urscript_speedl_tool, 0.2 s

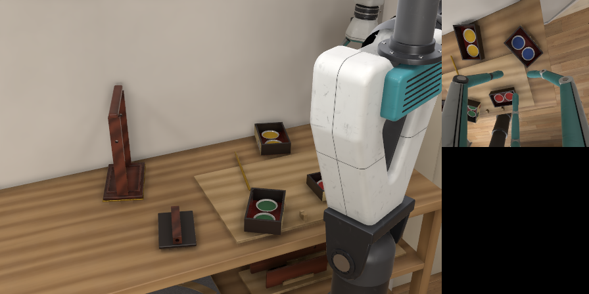R 343 683 1476, -8 99 -7, 90 5 -43, 60, tips 0 -37 199, 31 18 199, -31 18 199. Base. Camera 878, -1 50 87, 100 1 0

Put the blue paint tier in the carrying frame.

speedl(in_tool([0.061, 0.012, 0.040, 0.00, -0.04, -0.66]), a=5)
rq_move(200)
set_thumb([0.000, 0.003, 0.004])
set_index([0.014, 0.005, 0.008])
set_middle([-0.014, 0.005, 0.008])
set_base([0.000, 0.000, 0.00])
